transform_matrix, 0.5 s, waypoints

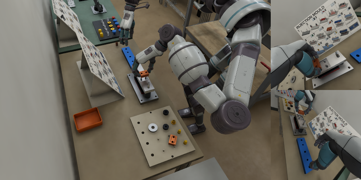R 612 -123 140, 1 -1 -100, 58 82 0, 71, tips 21 12 153, 34 103 155, 9 104 155. L 576 198 145, 2 1 -100, -99 -16 -2, 41, tips 22 -27 153, 34 -88 155, 9 -88 154. Base. Camera 756 941 885, -12 -64 -76, -98 18 0
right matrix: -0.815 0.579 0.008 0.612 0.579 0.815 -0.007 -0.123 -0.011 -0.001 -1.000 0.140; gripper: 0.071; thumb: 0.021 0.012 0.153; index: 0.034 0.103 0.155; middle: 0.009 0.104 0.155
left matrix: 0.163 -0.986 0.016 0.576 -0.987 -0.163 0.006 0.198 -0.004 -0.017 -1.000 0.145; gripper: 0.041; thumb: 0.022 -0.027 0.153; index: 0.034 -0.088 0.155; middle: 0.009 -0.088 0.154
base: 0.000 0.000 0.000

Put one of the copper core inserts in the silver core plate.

right matrix: -0.815 0.579 0.009 0.612 0.579 0.815 -0.006 -0.123 -0.011 0.000 -1.000 0.140; thumb: 0.022 0.012 0.153
left matrix: 0.162 -0.987 0.019 0.576 -0.987 -0.162 0.004 0.198 -0.001 -0.019 -1.000 0.138; gripper: 0.026; thumb: 0.023 -0.046 0.149; index: 0.033 -0.078 0.153; middle: 0.008 -0.078 0.151
